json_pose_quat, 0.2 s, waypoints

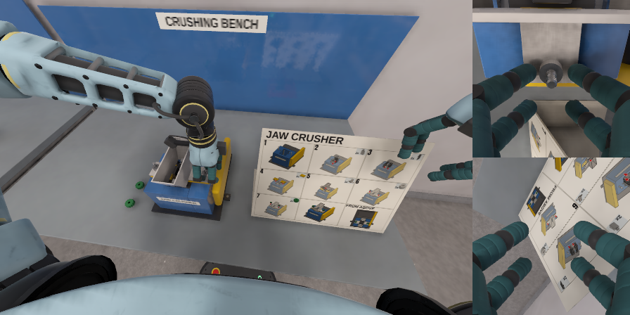R 331 -333 314, 0 -1 -100, 87 49 0, 36, tips 19 -26 131, 19 26 131, -19 26 131, -19 -26 131. L 358 98 171, 0 0 -100, 100 -4 0, 25, tips 19 21 131, 19 -20 131, -19 -21 131, -19 21 131. Camera 127 5 549, 60 5 -80, 9 -100 0
{"right": {"position": [0.331, -0.333, 0.314], "rotation": [0.002, 0.503, 0.864, -0.003], "gripper": 0.036, "thumb": [0.019, -0.026, 0.131], "index": [0.019, 0.026, 0.131], "middle": [-0.019, 0.026, 0.131], "ring": [-0.019, -0.026, 0.131]}, "left": {"position": [0.358, 0.098, 0.171], "rotation": [0.000, -0.722, -0.692, -0.001], "gripper": 0.025, "thumb": [0.019, 0.021, 0.131], "index": [0.019, -0.020, 0.131], "middle": [-0.019, -0.021, 0.131], "ring": [-0.019, 0.021, 0.131]}}

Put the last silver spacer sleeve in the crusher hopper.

{"right": {"rotation": [0.002, 0.503, 0.864, -0.004], "gripper": 0.037, "thumb": [0.019, -0.026, 0.132]}, "left": {"position": [0.358, 0.098, 0.179], "gripper": 0.026, "index": [0.019, -0.021, 0.131], "ring": [-0.019, 0.020, 0.132]}}
